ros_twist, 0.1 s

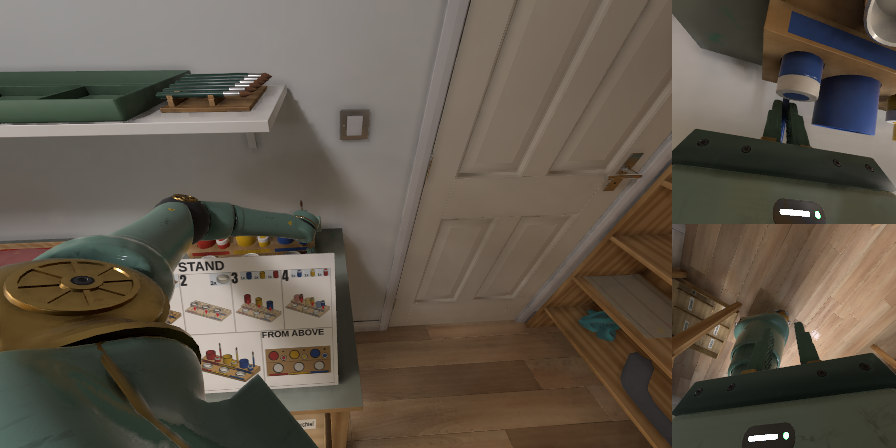R 361 -271 142, 5 0 -100, 0 -100 0, 30. L 552 592 80, 52 62 -59, -77 64 0, 8. Base. Head 41 39. Camera 116 57 628, 58 51 -63, 66 -75 0

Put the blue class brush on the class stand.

right_twist: {linear: {x: 0.000, y: 0.000, z: 0.000}, angular: {x: 0.00, y: 0.00, z: 0.00}}
right_gripper: {position: 0.030}
left_twist: {linear: {x: 0.002, y: 0.002, z: -0.009}, angular: {x: 0.00, y: 0.00, z: 0.00}}
left_gripper: {position: 0.000}
cmd_vel: {linear: {x: 0.000, y: 0.000}, angular: {z: 0.00}}
head: {pan: 0.00, tilt: 0.00}
